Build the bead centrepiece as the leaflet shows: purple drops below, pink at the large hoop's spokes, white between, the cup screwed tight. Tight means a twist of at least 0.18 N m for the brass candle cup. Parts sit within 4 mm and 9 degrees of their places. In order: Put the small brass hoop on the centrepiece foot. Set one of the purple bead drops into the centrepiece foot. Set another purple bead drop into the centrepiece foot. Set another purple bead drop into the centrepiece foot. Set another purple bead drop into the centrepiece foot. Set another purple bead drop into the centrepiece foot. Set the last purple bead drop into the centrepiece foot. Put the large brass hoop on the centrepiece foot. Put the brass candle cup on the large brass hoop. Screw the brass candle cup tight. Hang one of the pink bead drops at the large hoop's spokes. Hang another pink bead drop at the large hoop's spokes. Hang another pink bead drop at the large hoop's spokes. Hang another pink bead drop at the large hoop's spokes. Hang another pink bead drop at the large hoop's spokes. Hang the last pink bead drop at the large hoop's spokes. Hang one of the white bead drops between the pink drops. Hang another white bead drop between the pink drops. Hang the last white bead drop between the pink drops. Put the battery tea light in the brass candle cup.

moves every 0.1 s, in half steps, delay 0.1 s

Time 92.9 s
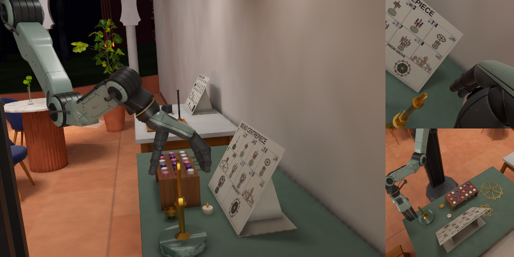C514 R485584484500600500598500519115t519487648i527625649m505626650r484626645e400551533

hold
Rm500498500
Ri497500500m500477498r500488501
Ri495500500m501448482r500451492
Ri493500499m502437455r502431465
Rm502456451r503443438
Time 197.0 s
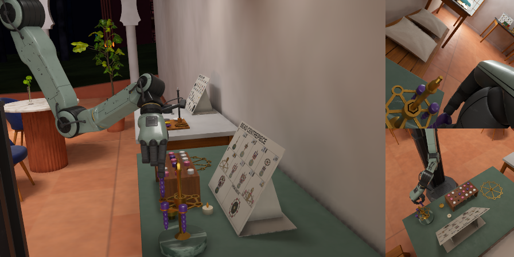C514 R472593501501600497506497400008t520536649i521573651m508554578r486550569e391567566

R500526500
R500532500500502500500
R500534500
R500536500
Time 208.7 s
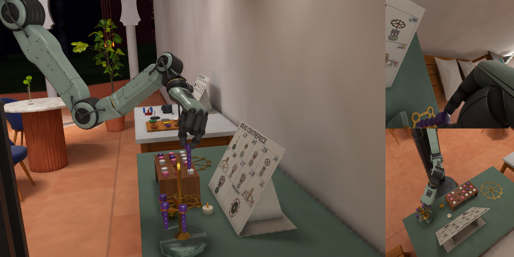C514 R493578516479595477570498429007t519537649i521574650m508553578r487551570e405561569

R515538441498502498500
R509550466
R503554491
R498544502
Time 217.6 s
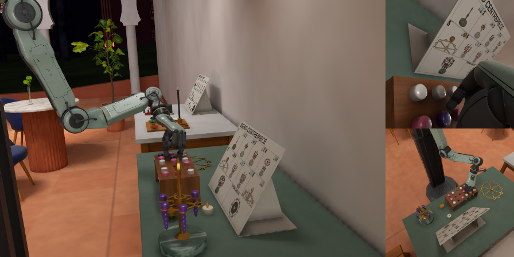C514 R473616613485595474583498444022t519528649i520585650m508553589r487549579e380571598

hold
R500502498t500501500i500499500
R502504498t500502500
Rt500504499i500497499
R502504500t501507499i500494499m500500497r500500497
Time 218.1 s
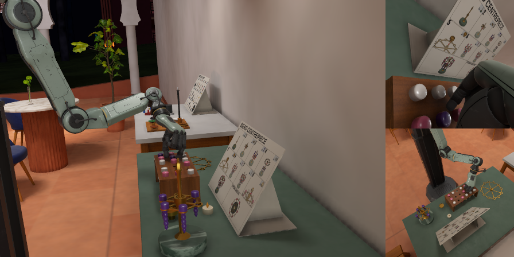C514 R473616612485595474583498444021t519528649i520584650m508553589r487549579e380571598

Ri500496499m500500496r500500496
Ri500497500m500500496
Rt501504500i500497500m500500496r500500497
Rt501504500m500500496r500500497
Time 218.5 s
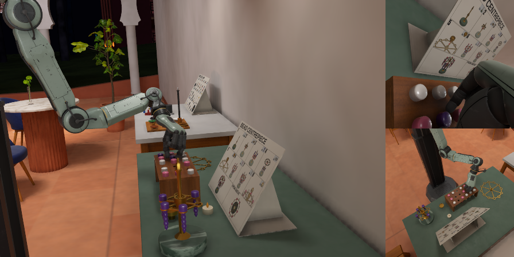C514 R473617612484595474583498444014t519533648i520579649m508553585r487549575e381571598

Rt501505499i500497499m500500496r500500497
Rt501505499i500497500m500500496r500501497
Rm500500497r500501497
R500502498r500501498
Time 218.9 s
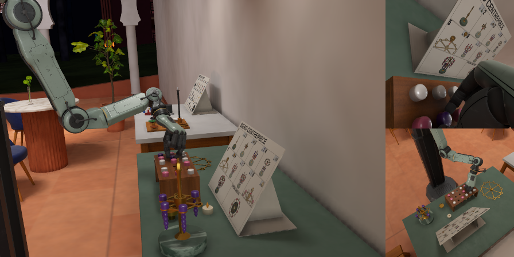C514 R473617612484595474583498444009t519536648i521576649m508553579r487549571e381571598

Rt501504499i500497499r500501498
Rt501505499
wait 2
R502494500
R502482498
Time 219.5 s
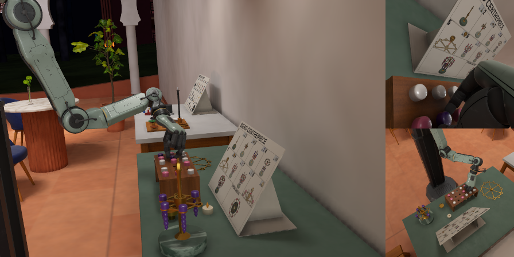C514 R473617612484595474583498444008t519537648i521575649m509553578r487550569e380571598

R502460500t501501500i500499500r500500501
R500442502m500500501r500500502
R500426502t500501500i500499500m500500502r500499503
R502418498m500500503
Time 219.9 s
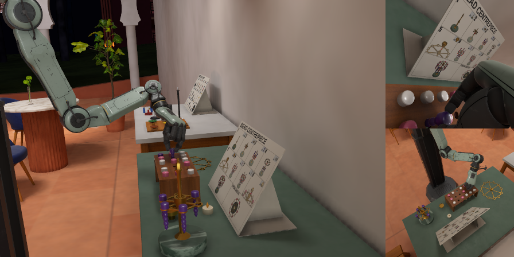C514 R473607612485595474583498444008t520537648i521576649m509553579r487550570e381571599

R504418485498502500500
R507426470t500502500i500497500
R515438451500506500500t500503500
R518450434500508500500t500504499i501496499m500500499r500501499
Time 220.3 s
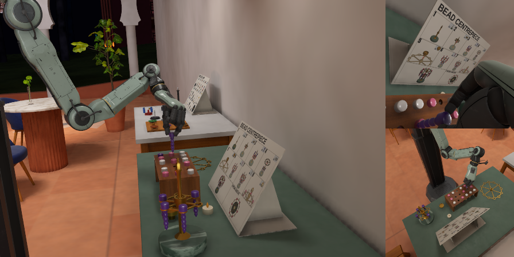C514 R475589608485595474582497443008t519537648i521576650m509553581r487549572e386569600

R516464425500510502500t500506499i501494499m500500498
R518472420498512500500r500501498
R519478418498512500500m500500498
R519482418498512500500i501494498
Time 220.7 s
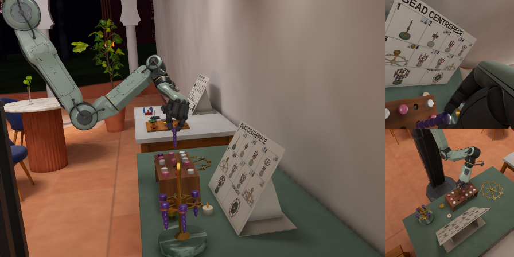C514 R479582590483595475577498436007t519538648i521575650m509553580r487551570e391568597

R517486416498514500500r500500499
R517488416500516500500
R517490416500516498500i500496499
R518494418498514498500i500495499
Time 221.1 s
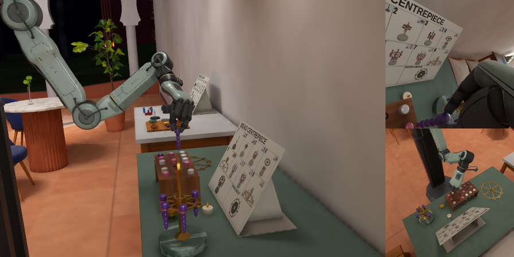C514 R483579572479595478569498428007t519537648i521574650m509553579r487551569e396566591

R519494418498516500500t501506499
R521494418498516500500
R521494418498516498500
R522494420500518498500
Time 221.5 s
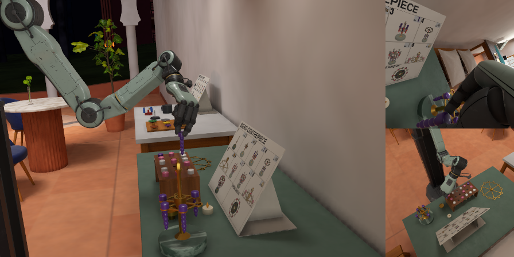C514 R487577553477595480560498420007t519538649i521575650m509553578r487551569e402564585

R521494418500518500500
R519496414498518500500
R519496414498520498500
R519496416498520498500
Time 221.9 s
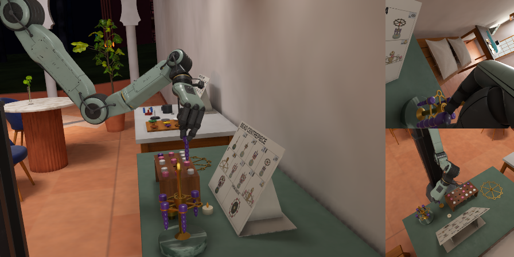C514 R491577534474595484547498412007t519538649i521575650m509553578r487551569e410559577

R519498416498518498500
R519500416500518498500
R517500416500520498500
R515500417498520498500
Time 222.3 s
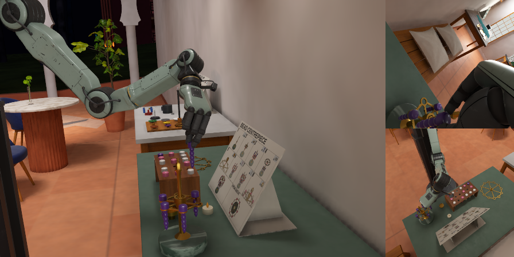C514 R496576515472595488533498406007t519538649i521575650m509553578r487551569e418552569

R509502418498520500500
R505506418498520498500
R503524431500518498500
R502544447500512498500
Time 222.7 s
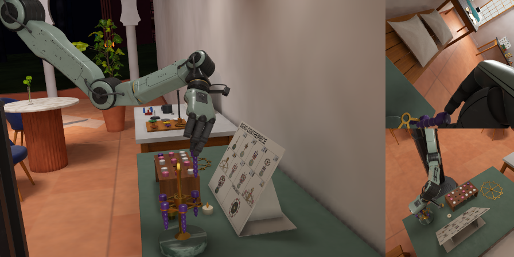C514 R497578497470595493518498402007t519538649i521575650m509553578r487551569e425543559

R502556471498506498500
R501558494
R501544504
R501526504
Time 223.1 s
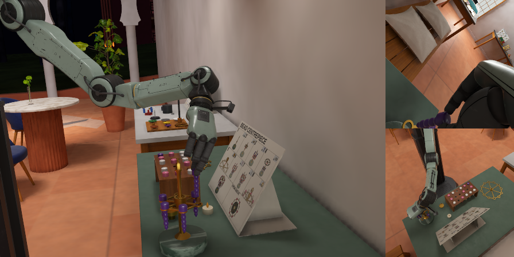C514 R497590491470595494513498401007t519538649i521575650m509553578r487551569e426540555

R500512502
R500504500t500503499i501496499r500500501
Rm499500502r500500502
Rr500499502
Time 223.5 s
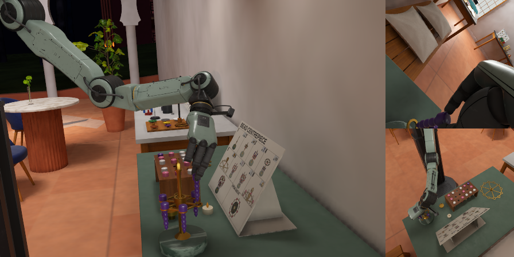C514 R498592491470595493514497401007t519537649i521575650m509553578r487551570e426541555

Ri500497499m500500503r500499502
hold
R500502500
R502504502
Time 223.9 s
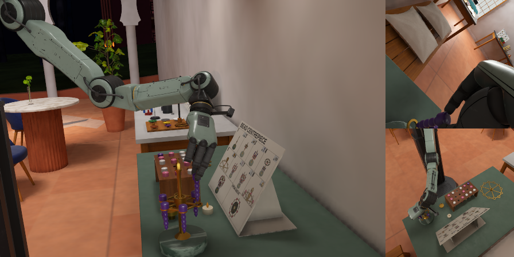C514 R498592491470595493514497401007t519537649i521575650m508553582r487550572e426541555

R504510501
R504516501
R502524502
R500530500
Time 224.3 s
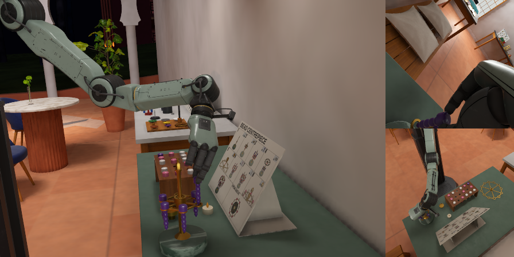C514 R498595492470595493514497401007t519537649i521575650m508553582r487550572e426540555

R500534500
R500534500
R500534500
R498534500
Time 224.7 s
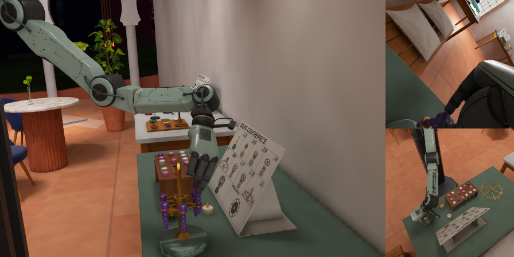C514 R498603492470595493514497401007t519537649i521575650m508553582r487550572e427540555

R500532498
R500528498
R500520500
R500512500
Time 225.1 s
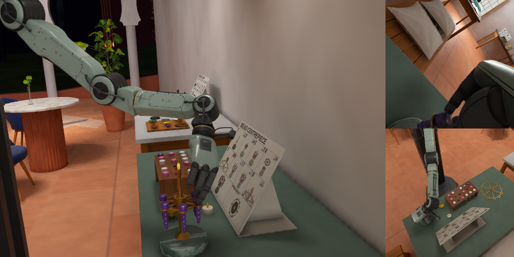C514 R498610491470595493514497401007t519537648i521575650m508553582r487550572e428539555

R500504500
hold
hold
Rt500502499r500500501
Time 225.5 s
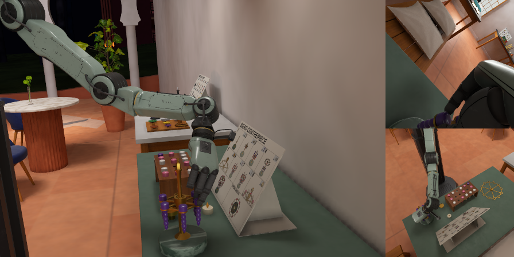C514 R498611491470595493514497401007t518537648i521575650m508553582r487550572e428538555

R500500500t500501500i500499500r500500501
Rt500499500i500501500r500500499
Rr500500499
Rt500499500i500501500
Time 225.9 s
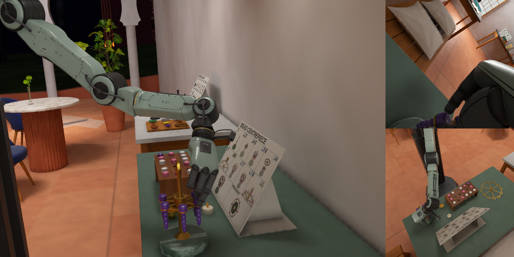C514 R498611491470595493514497401009t518536649i521576650m508553582r487550572e428539555

Rt500499500i500501500
Rt500497500i499503500
Rt501493500i499507500m500500502r500499502
Ri499506500m500500503r500499505
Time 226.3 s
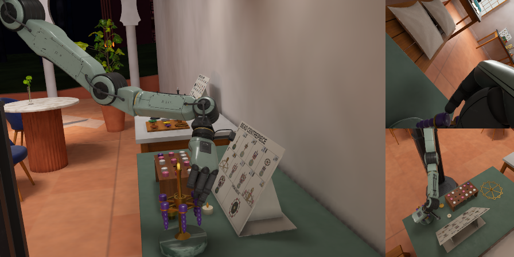C514 R498611491470595493514497401013t518534649i521578650m508553582r487550572e428539555

Rr500499506
Rm500500503r500500505
hold
Rm499500503
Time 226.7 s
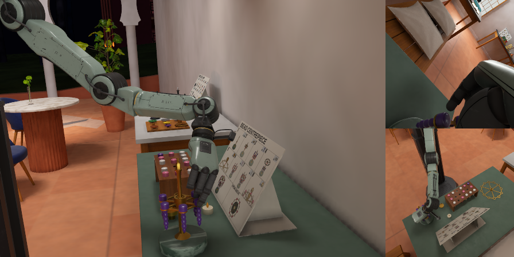C514 R498611491470595493514497401020t519529649i520584650m508553586r487549579e428539555

Rm499500503
hold
Rm500500502
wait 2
R500492498
R498480498i500501500
R498460500
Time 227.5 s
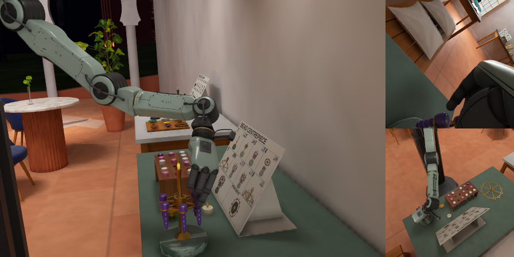C514 R498610491470595493514497401020t519528649i520584650m508552589r487549579e428539555

R498444500t501499500
R498428500t500499500
R498418502
R499414504
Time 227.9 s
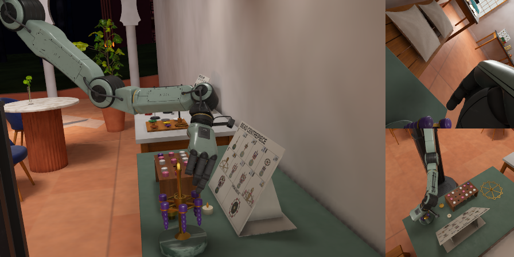C514 R498598491471595493514497401021t519528649i520585650m508552590r487549579e425541555

R499416506
R496426523500492502500
R491444544500486502500
R482470564500480502500
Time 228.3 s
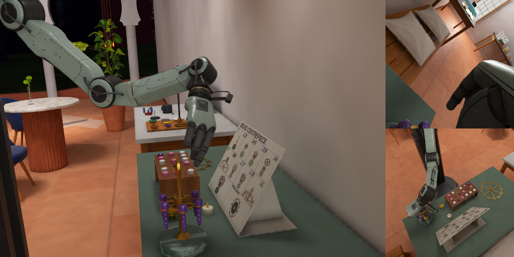C514 R497580493471595492516497401022t519528649i520585650m508552590r487549579e425542556

R477488574500474502500
R475498583500472502500
R475500583500474502500
R475504583500476502500
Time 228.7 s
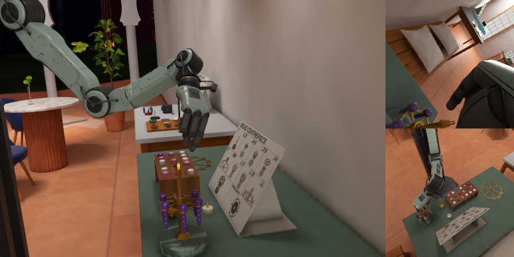C514 R493575509473595487534497406022t519528649i520585650m508552590r487549579e417552565

R475506585500478502500
R475506585502478502500
R473506585502480502500
R473508583500480502500
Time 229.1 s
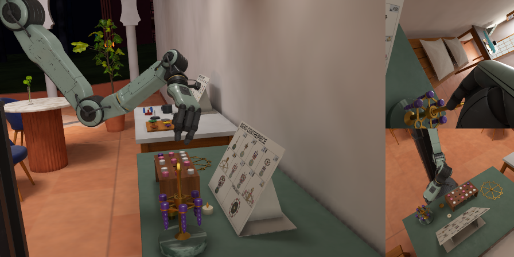C514 R487576528476595482551497414022t519528649i520585650m508552590r487549579e407561574

R475512583500480502500
R477514585502480502500
R477516587502480502500
R477518587500482502500
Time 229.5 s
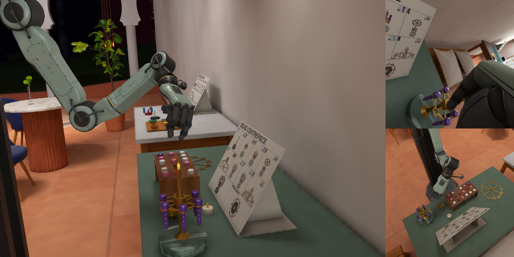C514 R481578546478595478563497423022t519528649i520585650m508552590r487549579e397566581

R477518585500482502500
R477520583502482500500
R476522581502482500500
R478522580502484502500
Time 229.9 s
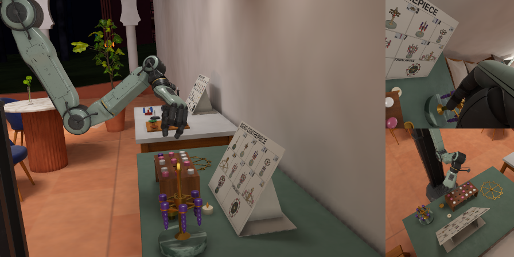C514 R476582565482595475574497433022t519528649i520585650m508552590r487549579e388570587

R480522580502484502500
R480528578500484500500
R478532578500486500500
R476534579502488502500
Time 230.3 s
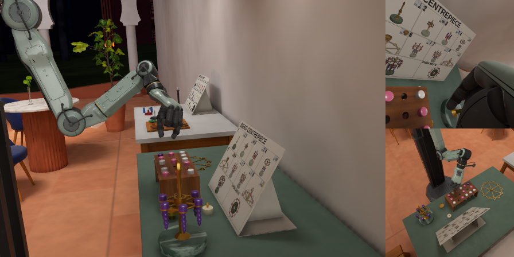C514 R472587583485595473582496443022t519528649i520585650m508552590r487549579e380572591

R478534576502488502500
R477534574502490500500
R477536572502490500500
R479538572502492502500
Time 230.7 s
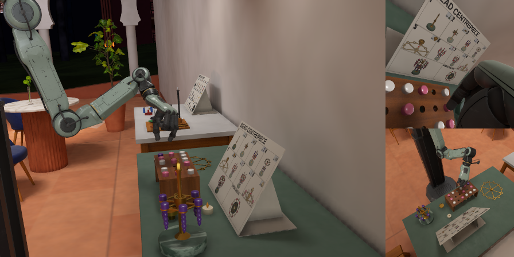C514 R466594600487595472587497450022t519528649i520585650m508552590r487549579e374574593

R479538570502494502500
R478544568502496500500
R481552562502496500500
R488554540
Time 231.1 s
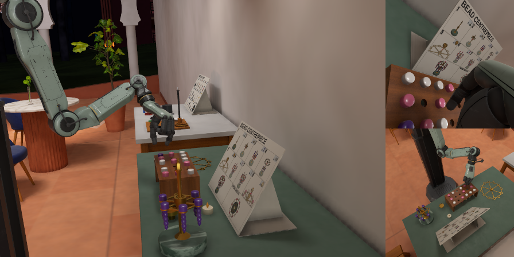C514 R462603616489595471589497455022t519528649i520585650m508552590r487549579e372574595

R493554519
R499542506
R502526500
R502512498
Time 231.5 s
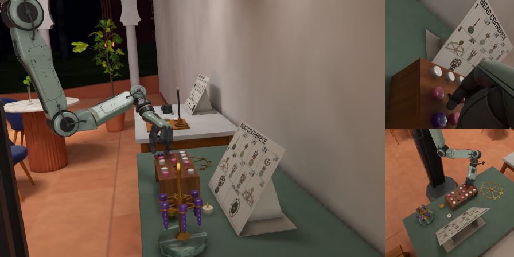C514 R460615622489595471590497456022t519528649i520585650m508552590r487549579e370574596

hold
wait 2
R500500500t501502500i500498500
R500502500t500505499i500495499m500500497r500500498
R498504502t500501500i499500500m500500499r500500501
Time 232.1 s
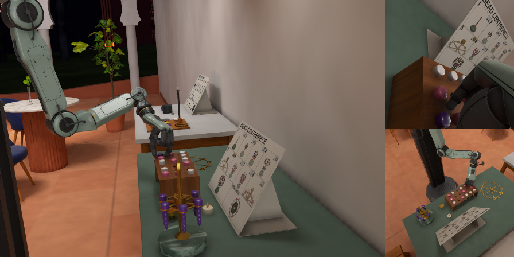C514 R460616622489595472590497456021t519528649i520585650m508552590r487549579e370574595

Rt500503500i500497500r500499500
R500502500t501504499i501495499m500500497r500500497
Rt501503500i501495499
Rt501504499i500496499m500500496r500500496
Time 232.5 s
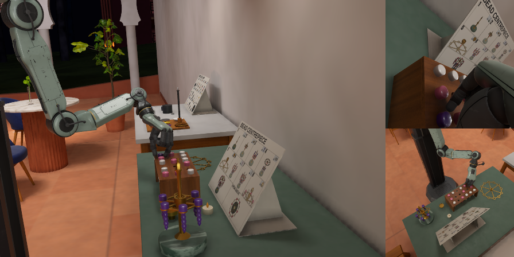C514 R460617622489595472590498456015t519532648i520580650m508552587r487548578e370574596

Rt501503500i500498500m500500496r500500497
Rt501504500i500498500m500500496r500500497
Rt501503500m500500496r500501497
Rt501504500i500498500m500500497r500501497
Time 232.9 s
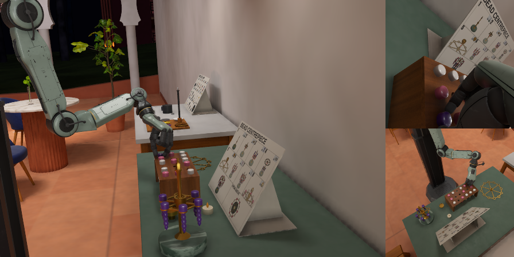C514 R460617622489595472590498456010t519535648i521576649m508553582r487549573e370574596

Ri500497500m500501497
Rt500504500r500501498
Rt501505499i501496499
Rr500501499
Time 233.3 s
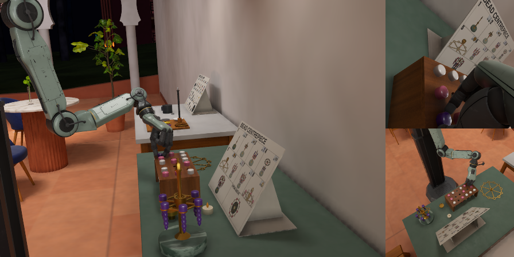C514 R460617622489595472590498456009t519536648i521575649m508553578r487550570e370574596

Rt501505499
hold
hold
R500494500
R502482500
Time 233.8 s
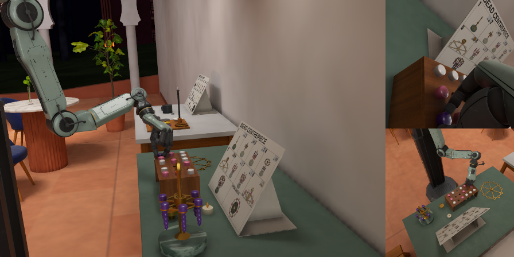C514 R460616622489595472590498456008t519537648i521575649m508554578r487551569e370574596

R502460500t501502500i500498500m500500501r500500501
R500440498m500500502r500499502
R500424498m500499503r500499503
R499416494m500499503
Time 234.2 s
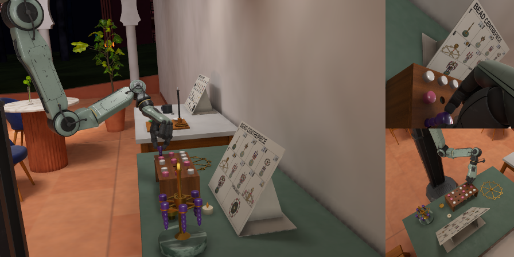C514 R460606622489595472590497456008t520537649i521576650m508553579r487550571e371574596

R503418481t500503499i500496499
R507426465498498502500t500504499
R511444442498496502500i501495499m500501500
R516462423500496500500t500505499m500501499r500500499
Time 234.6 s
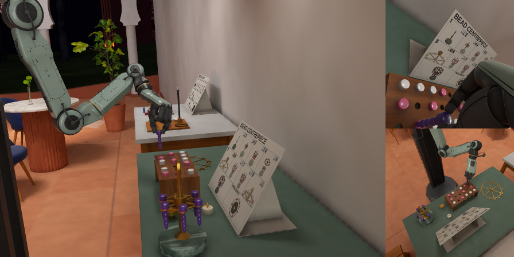C514 R461589616489595472590498457007t520537648i521575650m508552581r487550572e375573598

R517476416500494500500i501495499m500501498r500501498
R517486416498492500500i500495499m500500498
R517490416498492498500i500494499m500500498r500501498
R515492415498492498500t500505499
